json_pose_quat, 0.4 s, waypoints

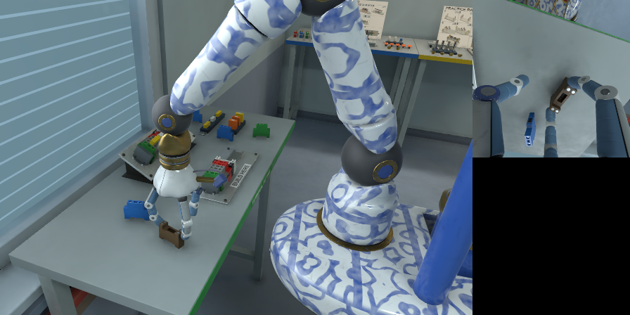R 432 84 40, 0 0 -100, 35 94 0, 69, tips 0 -48 147, 35 19 147, -35 19 148. Base. Camera 185 648 551, 19 -85 -49, -97 -23 4
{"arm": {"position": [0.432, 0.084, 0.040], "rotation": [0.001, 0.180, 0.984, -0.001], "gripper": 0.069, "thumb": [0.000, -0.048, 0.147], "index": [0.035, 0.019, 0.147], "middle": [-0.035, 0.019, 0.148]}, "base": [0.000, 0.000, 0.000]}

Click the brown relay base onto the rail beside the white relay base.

{"arm": {"position": [0.432, 0.081, 0.110], "rotation": [0.000, 0.180, 0.984, -0.001], "gripper": 0.054, "index": [0.029, 0.018, 0.146], "middle": [-0.030, 0.017, 0.147]}}
